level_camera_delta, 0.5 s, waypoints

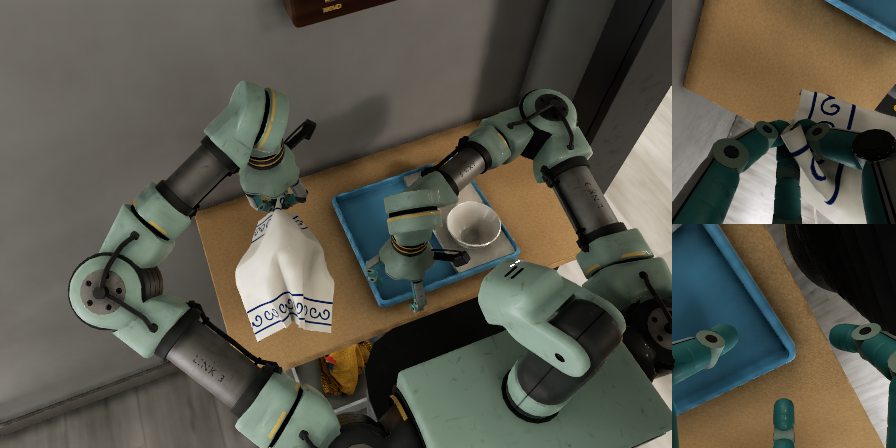R 80 908 455, 0 100 0, -64 0 -77, 76, tips 0 -46 147, 40 23 147, -40 23 147. L -141 732 526, -6 99 15, 97 9 -22, 2, tips 0 16 146, 5 2 148, -4 2 148. Base. Camera 1006, -4 84 54, 100 5 0

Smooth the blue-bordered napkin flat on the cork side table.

R500500500500500500501t500502500i500500500m501500500 L500500500500500500514t500487494i476509484m522509485 B500500500
